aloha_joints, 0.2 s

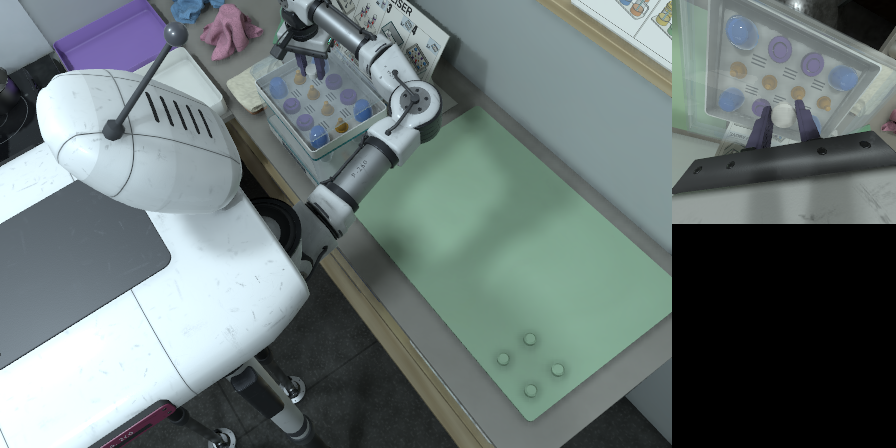R joints -5 99 -82 93 99 -98 65, 570 423 265, 0 0 -100, -56 83 0, 31. Torso joints 662. Base. Camera 175 -487 1261, 19 47 -86, 83 -55 -12
[-0.088, 1.726, -1.424, 1.617, 1.734, -1.709, 1.138, 0.28, 0.662, 0.000, 0.000, 0.000]

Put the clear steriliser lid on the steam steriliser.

[-0.089, 1.707, -1.444, 1.624, 1.709, -1.688, 1.146, 0.00, 0.664, 0.000, 0.000, 0.000]
